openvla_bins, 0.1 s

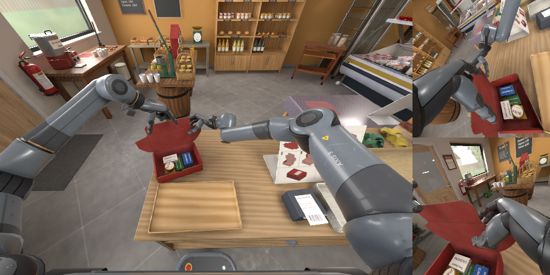R -96 -51 736, -80 55 26, -34 -76 55, 44, tips 17 16 123, 26 77 124, 6 77 124, -15 78 121. L -186 -52 591, 0 70 71, -80 43 -42, 71, tips 17 13 122, 29 -105 124, 6 -44 75, -13 -40 66. Base. Head 0 46. Camera 1523, 0 -70 -72

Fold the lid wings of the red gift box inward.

128 128 128 128 128 128 94 128 128 128 128 128 128 128 128 128 128 128 128 128 128 128 128 128 128 187 128 128 128 128 128 128 128 128 128 128 128 128 128 128 128 128 128
